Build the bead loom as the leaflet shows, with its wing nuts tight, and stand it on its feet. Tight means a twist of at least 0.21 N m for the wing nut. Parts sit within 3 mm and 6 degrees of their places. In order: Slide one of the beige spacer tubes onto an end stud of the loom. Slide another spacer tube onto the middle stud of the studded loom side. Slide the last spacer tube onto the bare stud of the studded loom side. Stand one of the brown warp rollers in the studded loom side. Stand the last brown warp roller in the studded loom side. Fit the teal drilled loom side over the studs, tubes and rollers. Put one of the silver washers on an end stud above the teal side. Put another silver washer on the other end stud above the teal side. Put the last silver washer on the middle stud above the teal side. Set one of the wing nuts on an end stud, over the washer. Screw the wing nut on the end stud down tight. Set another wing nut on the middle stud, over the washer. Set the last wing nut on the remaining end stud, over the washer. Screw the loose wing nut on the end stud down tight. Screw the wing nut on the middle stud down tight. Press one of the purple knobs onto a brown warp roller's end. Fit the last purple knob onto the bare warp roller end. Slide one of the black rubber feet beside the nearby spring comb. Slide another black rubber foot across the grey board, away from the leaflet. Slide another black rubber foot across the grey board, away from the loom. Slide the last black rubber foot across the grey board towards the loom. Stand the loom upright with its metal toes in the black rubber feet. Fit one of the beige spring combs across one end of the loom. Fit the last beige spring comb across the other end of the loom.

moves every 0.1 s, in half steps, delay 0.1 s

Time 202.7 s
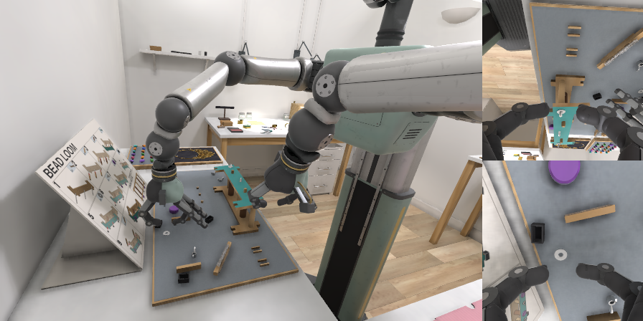C522 R457601383500600499598500518029t500476629i523603629m500522631r477602629e492497442 L525571372488592538404499472029t500524629i523398629m500478631r477398629e587485295

R500514502
R502510502
hold
R500498502
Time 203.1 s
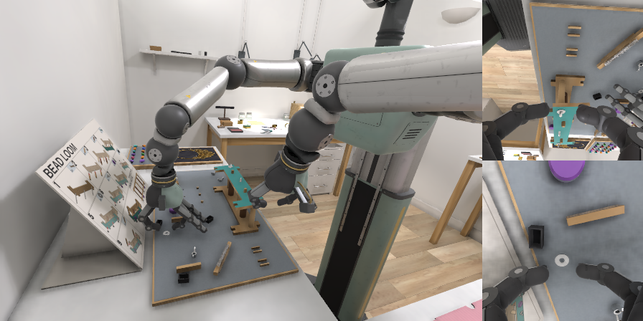C522 R457604383500600499598500518029t500476629i523603629m500522631r477602629e493499441 L525571372488592538404499472029t500524629i523398629m500478631r477398629e587485295

hold
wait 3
R501498506 L501498504
L499498506
hold
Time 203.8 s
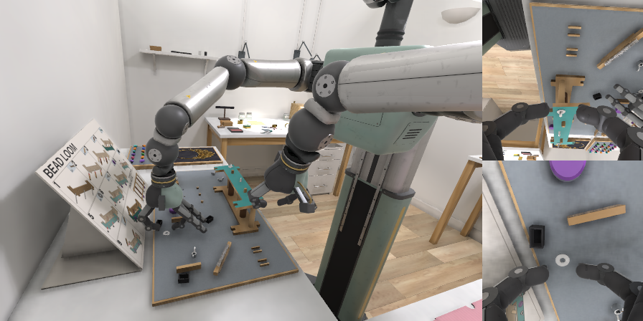C522 R457604384500600499598500518029t500476629i523603629m500522631r477602629e493498441 L525571372488592538404499472029t500524629i523398629m500478631r477398629e587485295

hold
hold
R503504503
R503510503
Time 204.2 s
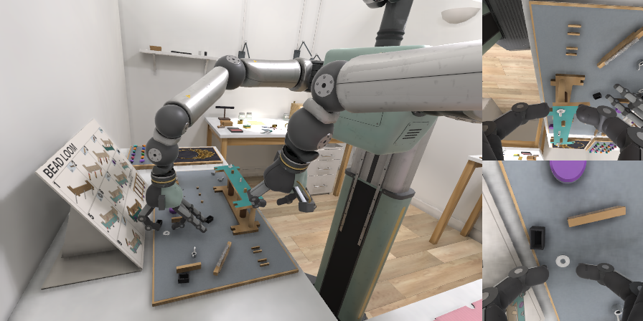C522 R457604384500600499598500518029t500476629i523603629m500522631r477602629e493499441 L525571372488592538404499472029t500524629i523398629m500478631r477398629e587485295

R503514503
R503512503
R503510503
R503508503
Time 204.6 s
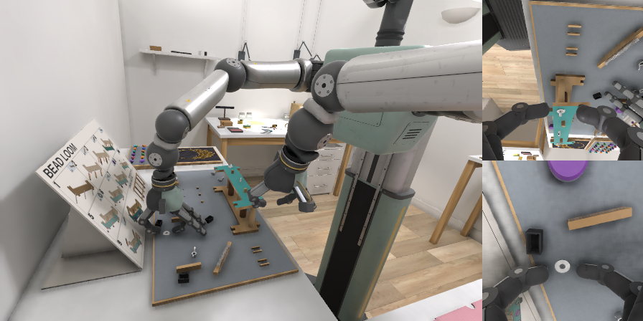C522 R457607384500600499598500518029t500476629i523603629m500522631r477602629e493501441 L525571372488592538404499472029t500524629i523398629m500478631r477398629e587485295

hold
Rt500499500m500499500
Rt500501499i500498502m500496498r500498502
Rt500503498i500494505m500493497r500494505
hold
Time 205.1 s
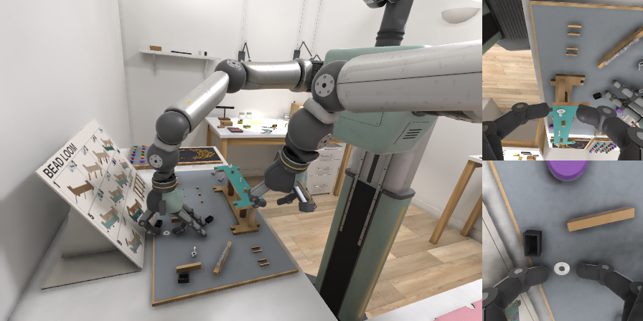C522 R457608384500600499598500518026t500476628i523602630m500520630r477602630e493501441 L525571372488592538404499472029t500524629i523398629m500478631r477398629e587485295

Rt500503499i500494505m500496499r500494505
Rt500503500i500494505m500497500r500494505
Ri500494505r500494505
Rt500503500i500494505m500498500r500494505
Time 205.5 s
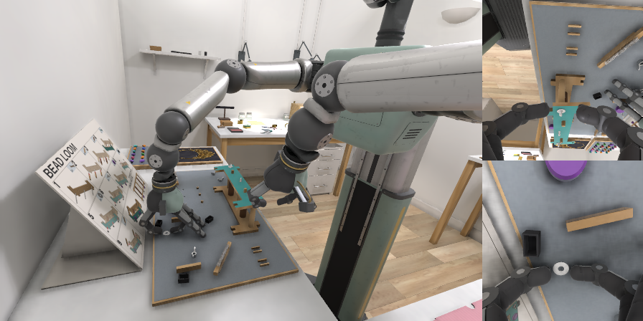C522 R457607384501600499598500518018t500479627i523598633m500515628r477598633e493501441 L525571372488592538404499472029t500524629i523398629m500478631r477398629e587485295

Rt500503500i500493505m500498500r500492506
Ri500493505m500498500r500493505
Rt500503500m500498500
Ri500493505m500498501
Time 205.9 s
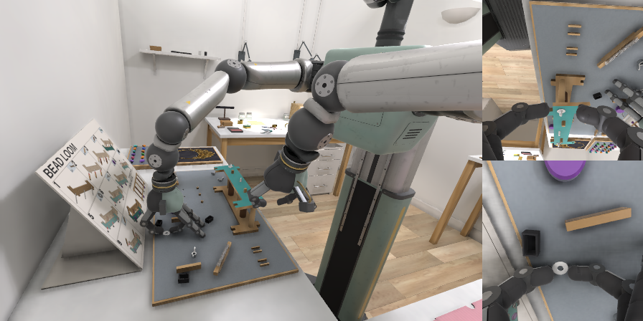C522 R457607384501600499598499519012t500483628i523596635m500512628r477596635e493501440 L525571372488592538404499472029t500524629i523398629m500478631r477398629e587485295

Rt500502500m500498501r500494504 L500500502
Rt500502500m500498500
Rt500503500m500497500r500493505
hold
Rt500503499m500497499
Rt500503499r500494504
Rm500498500r500495504
Rt500502500m500498500
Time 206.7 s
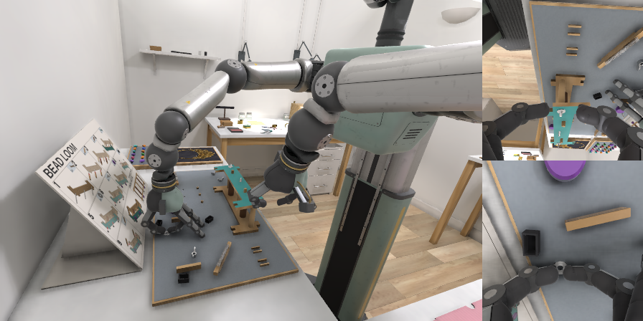C522 R457607384502600499598499518003t500487627i523595635m500508628r477595636e493501440 L525571372488592538404499472029t500524629i523398629m500478631r477398629e587486295

Rt500502500
Rt500502500m500498500r500496503
Rt500502500m500498500
Rt500502500
Rt500502500m500498500
hold
Rt500502499m500498499
Rm500497499
Rt500502499
hold
R498502502
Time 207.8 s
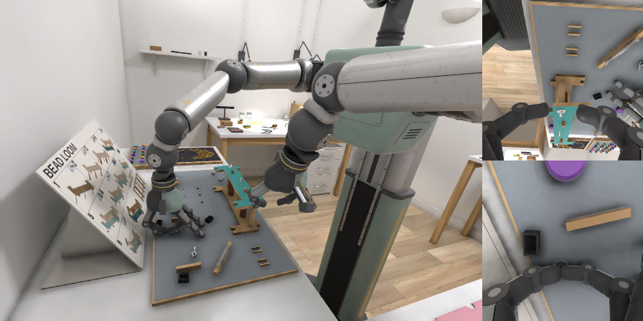C522 R457607384501600499598499518000t500490628i523595635m500505629r477595636e493501440 L525571372488592538404499472029t500524629i523398629m500478631r477398629e587486295

R498496502
R500488502t500502499
R500482502
R501480504i500496502
R503478503i500497501
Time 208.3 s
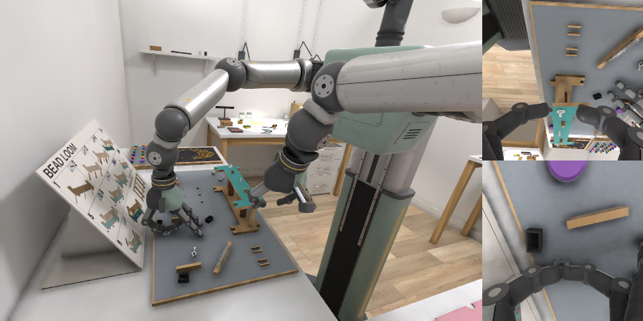C522 R457605384500600499598500518000t500490628i523590639m500505629r477592638e493499442 L525571372488592538404499472029t500524629i523398629m500478631r477398629e587486295

R502478502i500497501
R502486502i500495503
Ri500495503
hold
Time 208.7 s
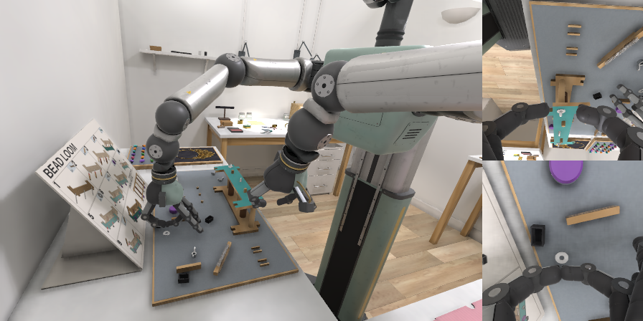C522 R457601384500600499598500518000t500490628i523585641m500505629r477592638e492497442 L525571372488592538404499472029t500524629i523398629m500478631r477398629e587485295

hold
R503502503t500501500i500501499m500499500r500501499
R503506503t500495501i500509494m500506501r500504497
R503510503t500488502i500513492m500514501r500509493
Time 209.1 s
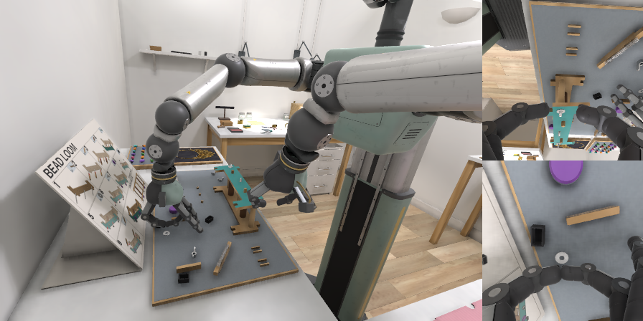C522 R457602384500600499598500518000t500490628i523582643m500505629r477591638e492497442 L525571372488592538404499472029t500524629i523398629m500478631r477398629e587485295

R502512502t500487501i500514491m500516501r500510491
R500512502i500511492r500506495
R501510504i500509493r500504496
R500510502t500497500
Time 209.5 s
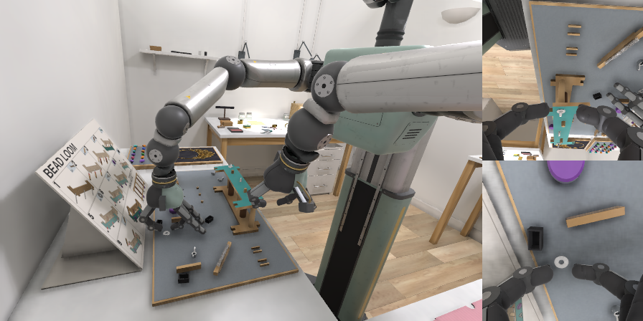C522 R457604384500600499598500518022t500479629i523597634m500519630r477599632e493499442 L525571372488592538404499472029t500524629i523398629m500478631r477398629e587485295

R500510502r500504496
R503510503
R503508503r500504496
R503504503
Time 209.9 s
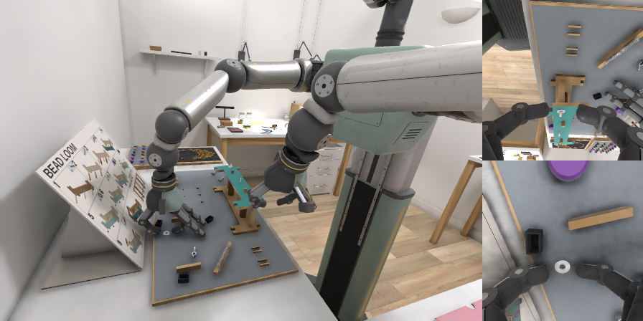C522 R457607384500600499598500518028t500476629i523603629m500522631r477599632e493501441 L525571372488592538404499472029t500524629i523398629m500478631r477398629e587485295

R503504503r500502498
Rr500503498
Rr500503497
Rr500503497
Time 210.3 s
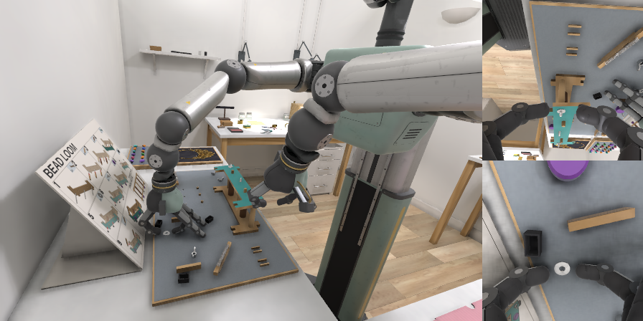C522 R457608384500600499598500518028t500476628i523603629m500522630r477601631e493501441 L525571372488592538404499472029t500524629i523398629m500478631r477398629e587486295

Rr500503497
Rt500501501m500499501r500501499
Rt500505501m500496501
hold
Rm500495500
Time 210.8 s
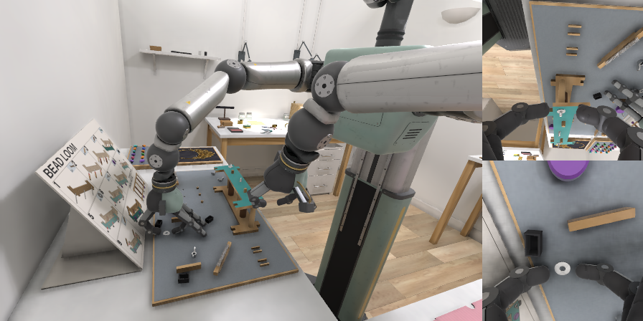C522 R457607384500600499598501518026t500478629i523603629m500521631r477603629e493501441 L525571372488592538404499472029t500524629i523398629m500478631r477398629e587486295

Rt500504500m500495500
Rm500495500
R505504503m500495500
Rt500503500m500495500
